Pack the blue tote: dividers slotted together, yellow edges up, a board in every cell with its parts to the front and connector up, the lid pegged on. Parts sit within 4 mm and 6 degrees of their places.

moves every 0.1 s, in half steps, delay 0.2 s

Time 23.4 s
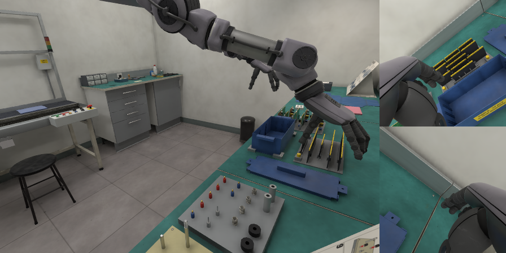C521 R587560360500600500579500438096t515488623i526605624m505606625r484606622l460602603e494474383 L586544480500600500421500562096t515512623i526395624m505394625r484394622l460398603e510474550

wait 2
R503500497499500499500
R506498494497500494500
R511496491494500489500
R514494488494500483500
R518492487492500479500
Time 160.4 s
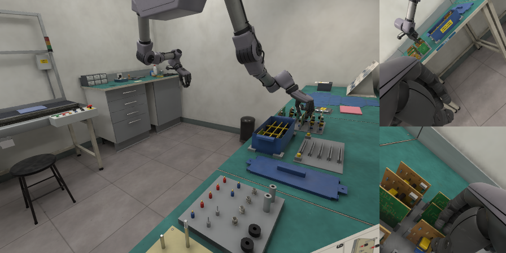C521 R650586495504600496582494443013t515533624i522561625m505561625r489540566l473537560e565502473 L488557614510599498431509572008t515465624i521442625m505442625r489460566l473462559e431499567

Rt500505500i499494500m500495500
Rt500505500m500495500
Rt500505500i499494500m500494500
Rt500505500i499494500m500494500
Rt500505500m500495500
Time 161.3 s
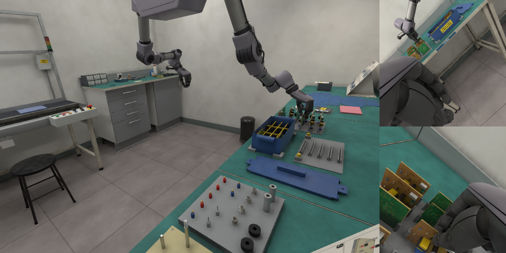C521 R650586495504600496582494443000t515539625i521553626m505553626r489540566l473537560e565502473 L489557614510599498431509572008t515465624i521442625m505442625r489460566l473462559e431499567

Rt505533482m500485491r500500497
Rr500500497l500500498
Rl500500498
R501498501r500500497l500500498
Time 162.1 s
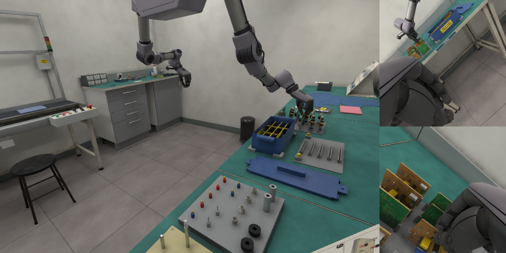C521 R650585495504600496582494443000t515541623i521552625m505551624r489540559l473537554e565502473 L488557614510599498431509572008t515465624i521442625m505442625r489460566l473462559e431499567

R500470500
R500468500501500501500r500501499l500501499
R500466500
R500460500
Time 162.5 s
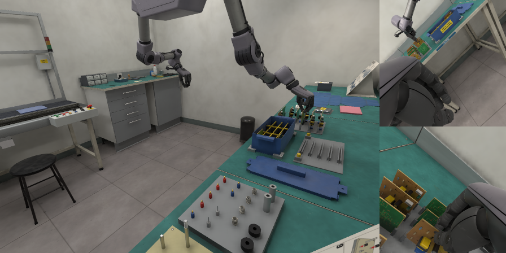C521 R650579495504600496582494443000t515541623i521552625m505551624r488541558l473538552e563503470 L488557614510599497431509572008t515465624i521442625m505442625r489460566l473462559e431499567

R501452499r500501499l500501499
R501446499
R497446497
R483460486
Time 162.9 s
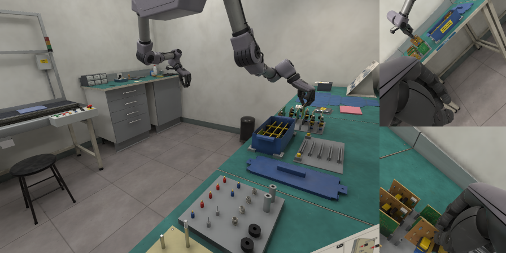C521 R650570496504600497582495443000t515542623i521552625m505551624r488542556l472540551e561505466 L488557614510599497431509572008t515465624i521442625m505442625r489460566l473462559e431499567

R460478470
R442494453499500499500
R431502445
R428504442
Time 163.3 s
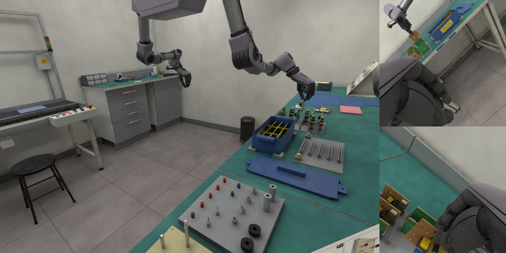C521 R644563491504600497582495443000t515542623i521552625m505551624r488542556l472540551e558506460 L489557614510599497431509572008t515465624i521442625m505442625r489460566l473462559e431499567

R425500442
R427498441
R427500441
R428502439497502500500
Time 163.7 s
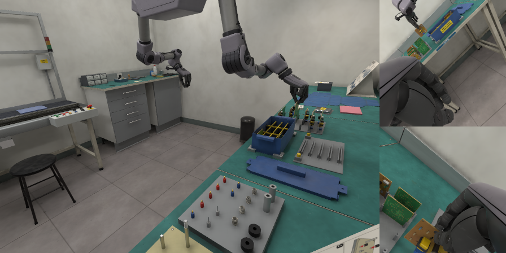C521 R630563480505600497582494443000t515542623i521552625m505551624r488542556l472540551e545509445 L488557614510599497431509572008t515465624i521442625m505442625r489460566l473462559e431499567

R427504441
R427504444499500499500
R428504442
R428504442
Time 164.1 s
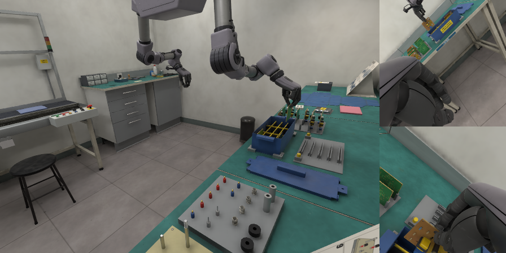C521 R615563467506600496581493442000t515542623i521552625m505551624r488542556l472540551e532507432 L488557614510599497431509572008t515465624i521442625m505442625r489460566l473462559e431499567

R428504442
R427504444
R427502444
R427500444499500499500
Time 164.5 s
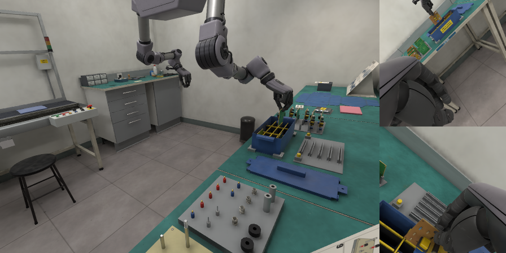C521 R600564456506600495582492443000t515542623i521552625m505551624r488542556l472540551e519501420 L488557614510599497431509572008t515465624i521442625m505442625r489460566l473462559e431499567

R431502448
R442504456
R463502470
R481500485
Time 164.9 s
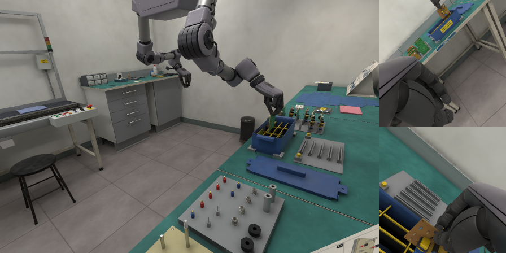C521 R585564445507600495582491443000t515542623i521552625m505551624r488542556l472540551e506492410 L488557614510599497431509572008t515465624i521442625m505442625r489460566l473462559e431499567

hold
hold
R500500500
hold
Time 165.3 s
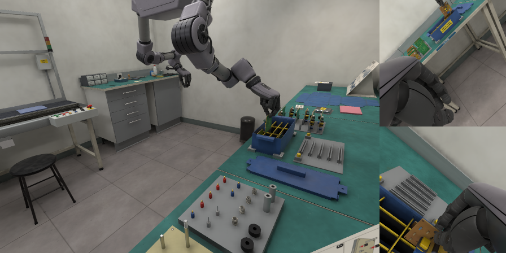C521 R581565442507600495582491443000t515542623i521552625m505551624r488542556l472540551e501488407 L488557614510599497431509572008t515465624i521442625m505442625r489460566l473462559e431499567

hold
R501502501
R503506500499498501500
R503512500497498500500
R503518500497498500500
R500524503
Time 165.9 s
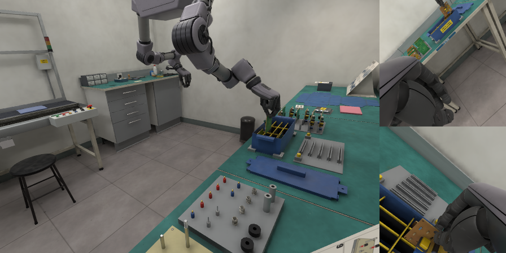C521 R582565442506600494582491443000t515542623i521552625m505551624r488542556l472540551e502488408 L488557614510599498431509572008t515465624i521442625m505442625r489460566l473462559e431499567

R501528501
R500530500
R500530497
R499530499
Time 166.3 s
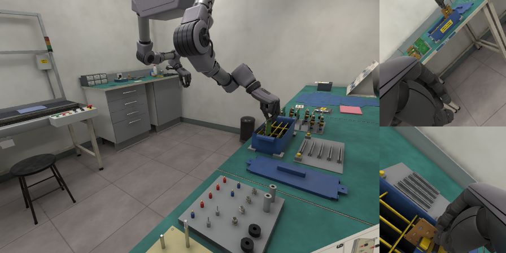C521 R582570442507600493582491444000t515542623i521552625m505551624r488542556l472540551e502490410 L488557614510599498431509572008t515465624i521442625m505442625r489460566l473462559e431499567

R500530500
R501530501
R500524500
R500516500
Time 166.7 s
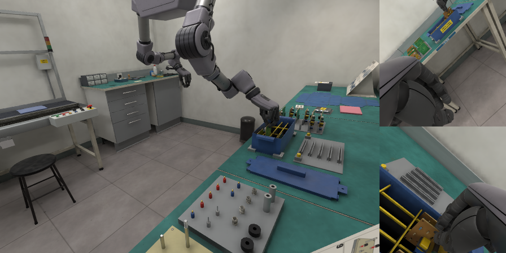C521 R582577442507600493582491444000t515542623i521552625m505551624r488542556l472540551e504492411 L488557614510599498431509572008t515465624i521442625m505442625r489460566l473462559e431499567

R499508501
hold
R500500500
hold
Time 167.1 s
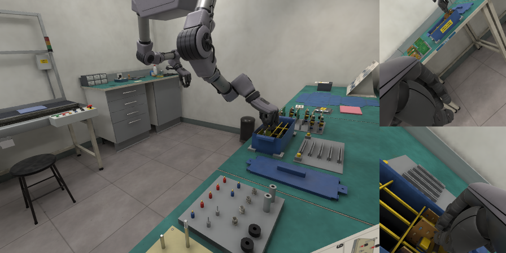C521 R582580442507600493582491444000t515542623i521552625m505551624r488542556l472540551e504493413 L488557614510599498431509572008t515465624i521442625m505442625r489460566l473462559e431499567

hold
R500502500
R500506500
R500510500
R500512500
R497512500
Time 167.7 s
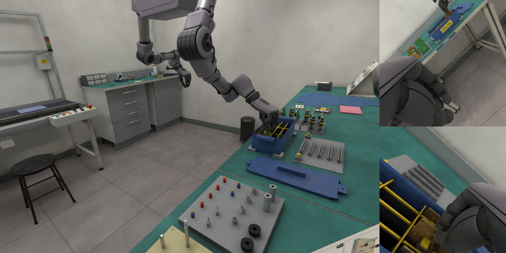C521 R582581442507600493582491444000t515542623i521552625m505551624r488542556l472540551e505494413 L488557614510599498431509572008t515465624i521442625m505442625r489460566l473462559e431499567

R497512500
R497514500
R500514500
R500514500
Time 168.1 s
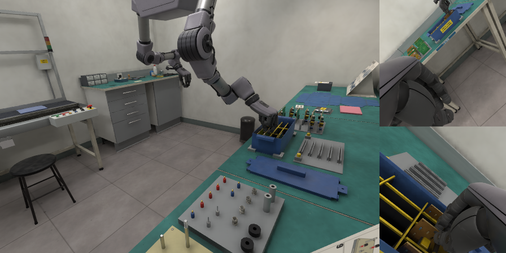C521 R581583442507600493582491444000t515542623i521552625m505551624r488542556l472540551e505494414 L488557614510599498431509572008t515465624i521442625m505442625r489460566l473462559e431499567

R500510500
R499508499
hold
hold
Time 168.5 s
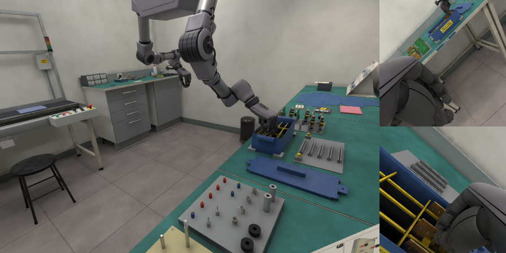C521 R581586442507600493582491444000t515542623i521552625m505551624r488542556l472540551e506495415 L488557614510599498431509572008t515465624i521442625m505442625r489460566l473462559e431499567

Ri498480490m500486492
hold
R500502500
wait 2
Rt504525488i499485493m500489494
Rt501509497i500495498m500496498
Rt500499500i500501500m500501500
hold
Rt500499500i500501500m500501500
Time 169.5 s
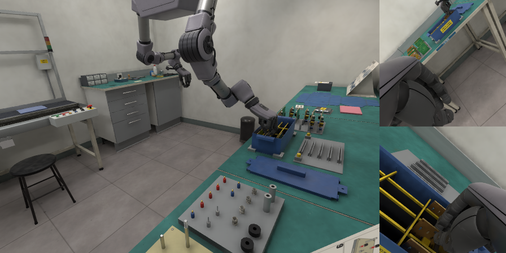C521 R581586442507600493582491444000t515541624i521553625m505552625r488542556l472540551e506495415 L488557614510599497431509572008t515465624i521442625m505442625r489460566l473462559e431499567

hold
Rt500498500i500503500m500503500
Rt500497499m500503499
hold
Rt500499500i500502500m500502500r500499504l500499503
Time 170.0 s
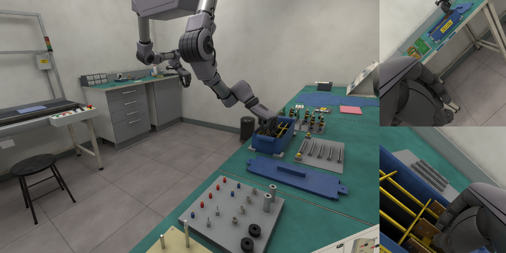C521 R581586442507600493582491444001t514539624i521555626m505554625r488542556l472540551e506495415 L488557614510599497431509572008t515465624i521442625m505442625r489460566l473462559e431499567

Rt500499501m500502501r500499505l500499504
Rr500499505l500499504
Rr500499505l500499505
Rr500499505l500499504
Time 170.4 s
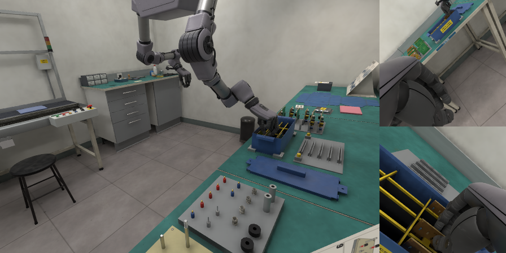C521 R581587442507600493582491444006t514536624i521558625m505557625r488541559l473539553e506495415 L488557614510599498431509572008t515465624i521442625m505442625r489460566l473462559e431499567

Rt501500500l500499504
R500498500
R500492500
R499484499
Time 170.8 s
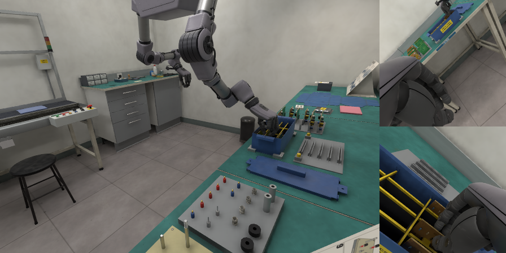C521 R581587442507600493582491444007t514536624i521558625m505558625r489540565l473538559e506495415 L488557614510599498431509572008t515465624i521442625m505442625r489460566l473462559e431499567

R500472500
R501464501
R511464508
R524470515t500499500i500501500m500501500
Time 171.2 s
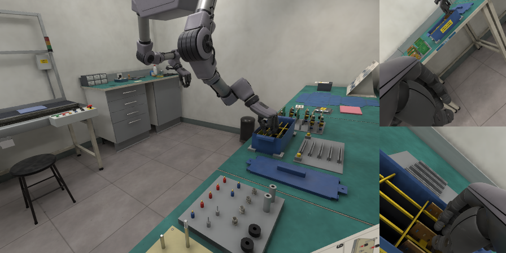C521 R581583441507600493582491444007t515536624i521558625m505558625r489540566l473538560e505494414 L488557614510599497431509572008t515465624i521442625m505442625r489460566l473462559e431499567

R549482530
R569492544501500501500
R580500552
R580500552
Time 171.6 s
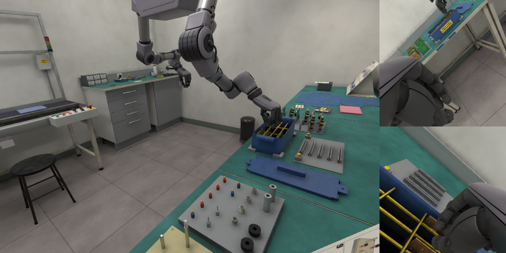C521 R586577445507600493582491444008t515535624i521559625m505559625r489540566l473538560e507495414 L488557614510599497431509572008t515465624i521442625m505442625r489460566l473462559e431499567

R582500551
R582498548501502501500t500499500i500501500m500501500
R584498548
R586498552
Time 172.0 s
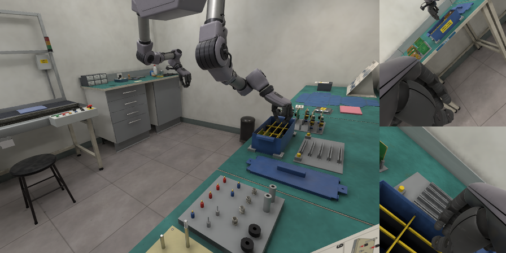C521 R602577455506600494582492444009t515535624i521559625m505559625r489540566l473538560e521502422 L488557614510599498431509572008t515465624i521442625m505442625r489460566l473462559e431499567

R582498553
R583496555501500499500
R582496551503500500500
R582496548t500499500i500501500m500501500
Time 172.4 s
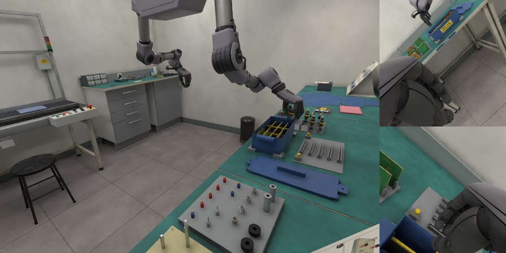C521 R620577465505600495582493443011t515534624i522560625m505560625r489540566l473538560e535507433 L488557614510599498431509572008t515465624i521442625m505442625r489460566l473462559e431499567

R580496546
R580496549
R582496551
R579498551501502501500
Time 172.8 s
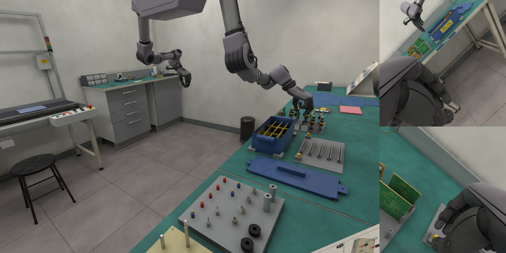C521 R636576476505600496582494443012t515533624i522560625m505560625r489540566l473538560e549508445 L488557614510599498431509572008t515465624i521442625m505442625r489460566l473462559e431499567

R573500548
R565502542
R540512527
R517522511
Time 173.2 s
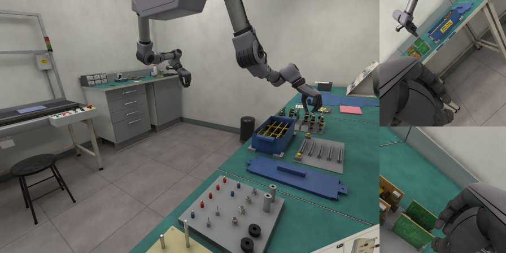C521 R653576486504600497582495442013t515533624i522561625m505561625r489540566l473538560e564504461 L489557614510599498431509572008t515465624i521442625m505442625r489460566l473462559e431499567

R500526500
R499520499
hold
hold
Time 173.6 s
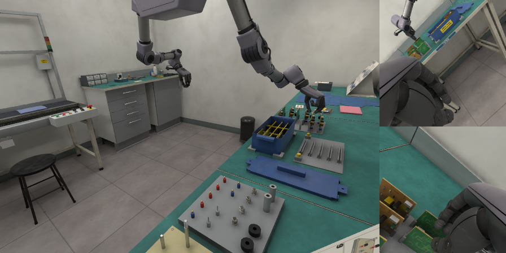C521 R658580489504600496582495442013t515533624i522561625m505561625r489540566l473538560e570501469 L488557614510599498431509572008t515465624i521442625m505442625r489460566l473462559e431499567

hold
hold
R500504500
R500506500
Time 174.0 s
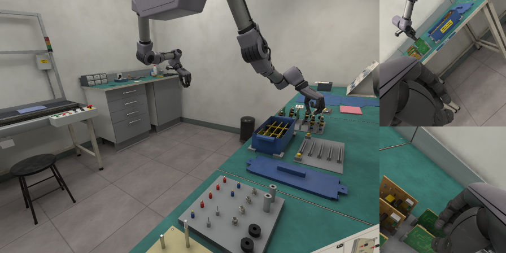C521 R658581489504600497582495442013t515533624i522561625m505561625r489540566l473538560e570501470 L488557614510599497431509572008t515465624i521442625m505442625r489460566l473462559e431499567

R499512501
R499516501
R499516501
R500514500
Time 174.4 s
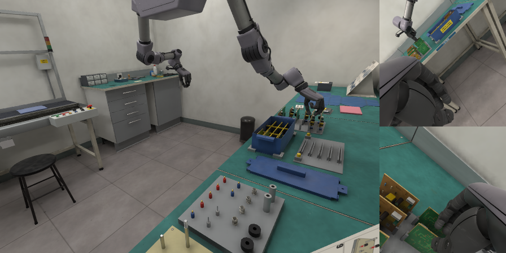C521 R658583489504600497582495442013t515533624i522561625m505561625r489540566l473538560e570500470 L488557614510599498431509572008t515465624i521442625m505442625r489460566l473462559e431499567

R500510500
R500506500
R500504500
hold
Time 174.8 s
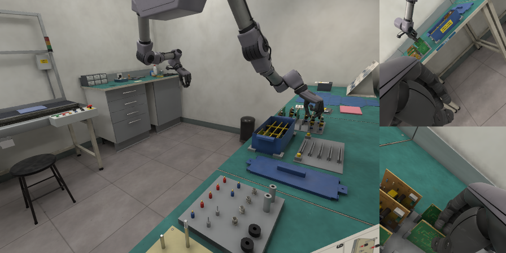C521 R658585489504600497582495442013t515533624i522561625m505561625r489540566l473538560e572499473 L488557614510599498431509572008t515465624i521442625m505442625r489460566l473462559e431499567

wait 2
Rt500503500i500496500m500497500
Rt500504500i499495500m500495500
Rt500504500i499494500
Rt500504500i499494500m500495500
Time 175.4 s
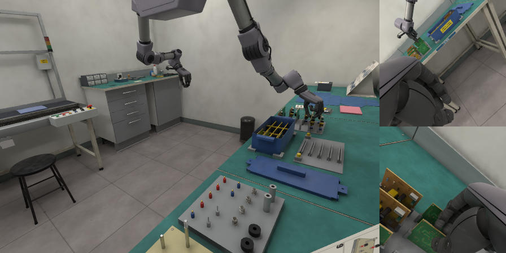C521 R658586489504600497582495442012t515533624i522560626m505560625r489540566l473538560e572499473 L488557614510599498431509572008t515465624i521442625m505442625r489460566l473462559e431499567

Rt500504500i499494500m500495500
Rt500504500m500495500
Rt500501500m500499500
Rt501513495i499491496m500495497r500500499l500500499
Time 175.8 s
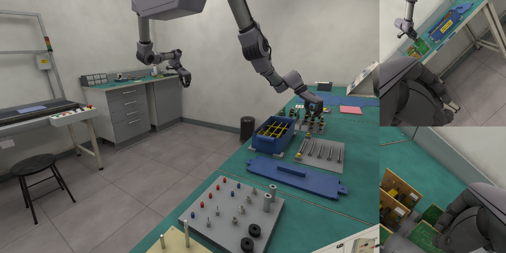C521 R658586489504600497582495442001t515538624i521554626m505554625r489540566l473538560e572499473 L488557614510599498431509572008t515465624i521442625m505442625r489460566l473462559e431499567

Rt503526488i499485493m500489493r500500497l500500497
Rt505534481i498481490m500485490
Rr500500497
Ri498479490m500485491r500500497l500500498
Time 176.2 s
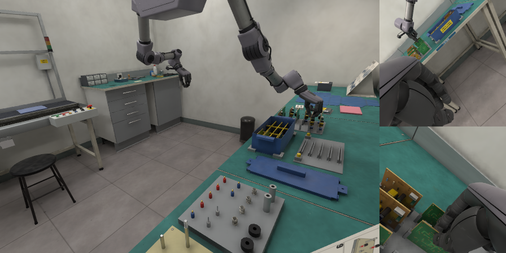C521 R658586489504600497582495442000t515540624i521552626m505552625r489540565l473538559e572499473 L488557614510599498431509572008t515465624i521442625m505442625r489460566l473462559e431499567

Rt505532483l500500498
Rr500500497l500500498
Rr500501497l500500498
hold
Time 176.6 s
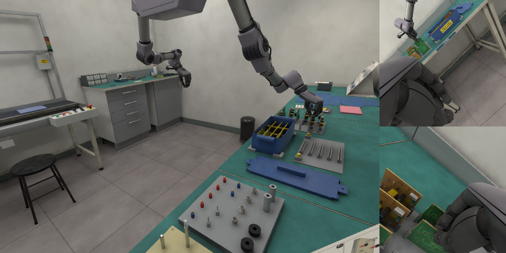C521 R658586489504600497582495442000t515541623i521552626m505551624r489540561l473538556e572499473 L488557614510599498431509572008t515465624i521442625m505442625r489460566l473462559e431499567

Rr500501498l500501498
hold
Rr500501498l500501498
R499494501
R499488501
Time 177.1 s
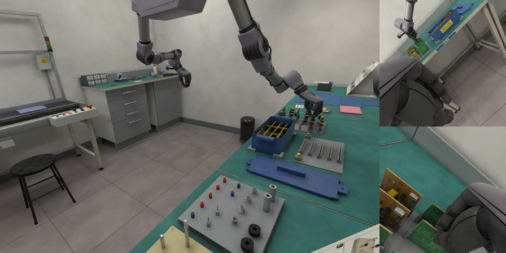C521 R658586489504600497582495442000t515541623i521552626m505551624r488542557l473538553e572499473 L488557614510599498431509572008t515465624i521442625m505442625r489460566l473462559e431499567

R500480500r500501500l500501499
R500472500
R501468501
R501470501
